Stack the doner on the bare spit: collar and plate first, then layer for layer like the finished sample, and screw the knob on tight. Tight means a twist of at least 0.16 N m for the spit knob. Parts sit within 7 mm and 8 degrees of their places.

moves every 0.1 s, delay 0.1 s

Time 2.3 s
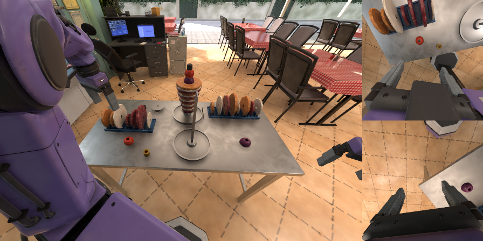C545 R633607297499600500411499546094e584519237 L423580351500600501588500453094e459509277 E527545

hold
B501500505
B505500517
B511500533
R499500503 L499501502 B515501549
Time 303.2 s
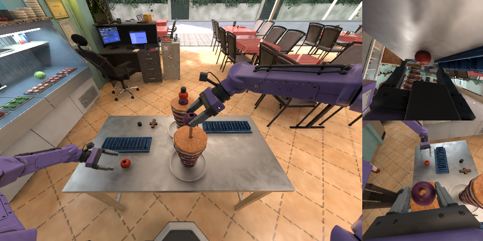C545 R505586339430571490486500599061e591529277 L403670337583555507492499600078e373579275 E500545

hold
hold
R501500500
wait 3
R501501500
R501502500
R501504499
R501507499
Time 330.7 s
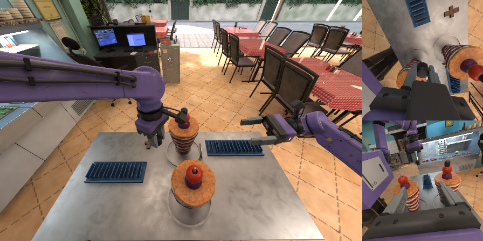C545 R556588324401517500500500600080e631584242 L478594316499600501549500587030e426510257 E500545

L545487467e498504513
L542489469500501500500e500505516
L539493470e505504516
L535498473500501499500e512502510
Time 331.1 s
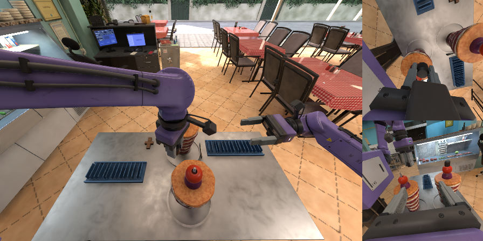C545 R556588324401517500500500600080e631584242 L494590304498600501550500586030e426511260 E500545

L531501476
L526503480
L519503484
L512502489
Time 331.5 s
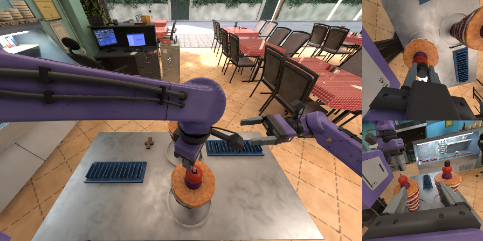C545 R555588324401517500500500600080e631584242 L505590296499600501551500586030e431511261 E500545

L506501494
L503500497
L501500499
hold
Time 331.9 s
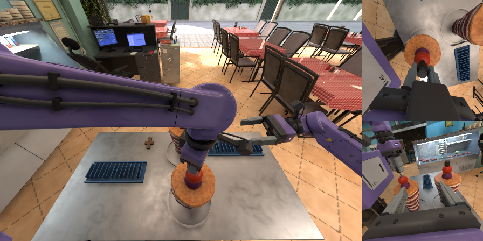C545 R556588324401517500500500600080e631584242 L507591293499600501551500586030e434510260 E500545

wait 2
L500500500
L500501499
L500503499
L500504499
L500505500
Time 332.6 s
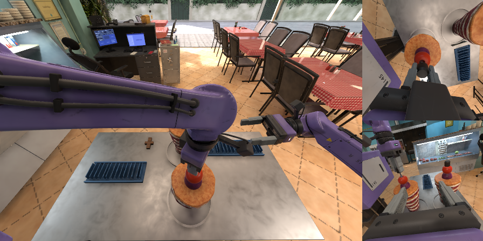C545 R556588324401517500500500600080e631584242 L507591293499600501551499586030e434510260 E500545

L500505500
L499505500
L499504500
L500504500
